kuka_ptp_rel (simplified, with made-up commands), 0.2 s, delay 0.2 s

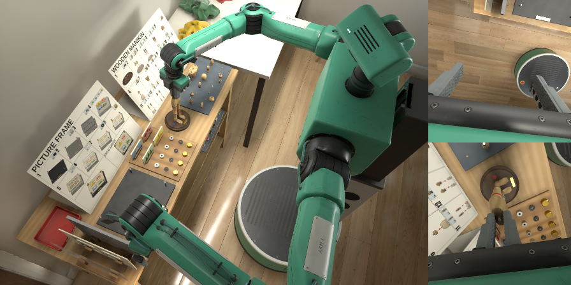R joints 81 17 -83 79 -100 91 -11, 654 -20 193, 2 3 -100, -96 29 -1, 13. L joints 11 104 -3 106 105 -94 15, 436 564 366, 0 0 -100, 0 -100 0, 110. Torso joints 649. Base. Camera 245 717 1252, 15 -48 -86, -93 -36 4

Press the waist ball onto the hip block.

R: PTP_REL {A1 0.86, A2 -0.17, A3 0.39, A4 -0.19, A5 0.92, A6 1.80, A7 3.47}
R: GRIP(13.4)
L: PTP_REL {A1 0.09, A2 -0.02, A3 -0.09, A4 0.01, A5 -0.02, A6 0.00, A7 -0.01}
